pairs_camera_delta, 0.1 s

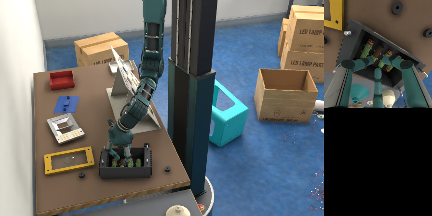R -158 198 1521, 2 81 58, 100 -3 1, 27, tips 0 -22 152, 18 11 152, -19 11 152. Base. Camera 1117, 0 -81 -58

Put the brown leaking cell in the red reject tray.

position x=-1 y=+4 z=+2 rotation rx=-0.2 ry=+0.0 rz=+0.1 grip=+1 thumb thumb_x=+0 thumb_y=+0 thumb_z=+0 index index_x=+0 index_y=+0 index_z=+1 middle middle_x=+0 middle_y=-1 middle_z=+0 | base forward=+0 left=+0 turn_left=+0.0
